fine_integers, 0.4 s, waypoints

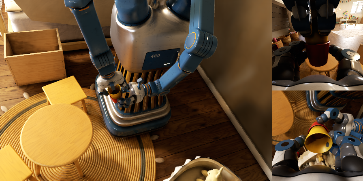R 290 -268 651, 0 27 -96, 0 96 27, 45, tips 0 -35 115, 16 32 117, -15 33 117. L 288 -237 600, 0 -100 3, -100 0 0, 48, tips 0 35 116, 15 -36 117, -16 -35 117. Camera 828 -483 1417, -53 32 -79, 33 93 15
29001,-26765,65085,31,31103,4358,4475,0,-3484,11535,1583,3238,11659,-1497,3265,11700,28821,-23698,60007,11861,-11827,12241,4826,0,3542,11573,1458,-3597,11750,-1581,-3490,11745

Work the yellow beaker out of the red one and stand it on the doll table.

29028,-26712,65032,30,31084,4371,2979,0,-1808,10900,1190,1755,11096,-1222,1679,11107,28850,-24198,59617,11843,-11838,12242,3373,0,3363,11572,1550,-3248,11691,-1471,-3194,11647
